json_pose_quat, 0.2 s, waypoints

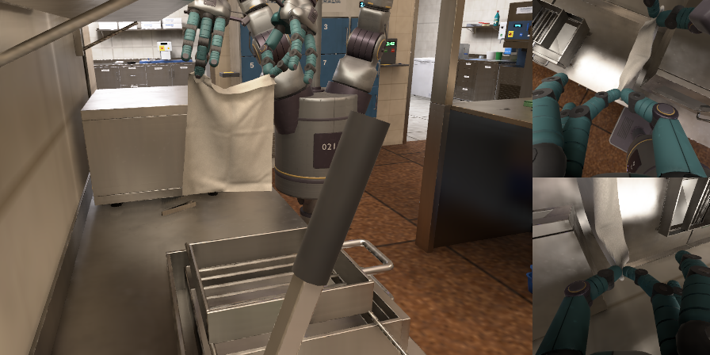R 366 -524 428, 33 -26 -91, 93 -8 36, 0, tips 0 -13 233, 37 125 232, 0 14 236, -37 125 232. L 365 -301 424, 27 -51 -82, -90 -43 -3, 0, tips 0 13 232, 37 -123 233, 0 -13 235, -37 -123 233. Camera 1651 -696 525, -91 26 -32, 28 96 -1
{"right": {"position": [0.366, -0.524, 0.428], "rotation": [0.214, 0.734, 0.643, 0.039], "gripper": 0.000, "thumb": [0.000, -0.013, 0.233], "index": [0.037, 0.125, 0.232], "middle": [0.000, 0.014, 0.236], "ring": [-0.037, 0.125, 0.232]}, "left": {"position": [0.365, -0.301, 0.424], "rotation": [0.149, 0.805, -0.512, 0.261], "gripper": 0.000, "thumb": [0.000, 0.013, 0.232], "index": [0.037, -0.123, 0.233], "middle": [0.000, -0.013, 0.235], "ring": [-0.037, -0.123, 0.233]}}

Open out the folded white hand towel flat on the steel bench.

{"right": {"position": [0.364, -0.523, 0.429], "thumb": [0.000, 0.008, 0.222], "index": [0.037, 0.124, 0.232], "middle": [0.000, -0.018, 0.220], "ring": [-0.037, 0.124, 0.232]}, "left": {"position": [0.363, -0.300, 0.424], "rotation": [0.148, 0.805, -0.512, 0.262], "thumb": [0.000, 0.003, 0.228], "index": [0.037, -0.123, 0.232], "middle": [0.000, 0.003, 0.229], "ring": [-0.037, -0.123, 0.232]}}
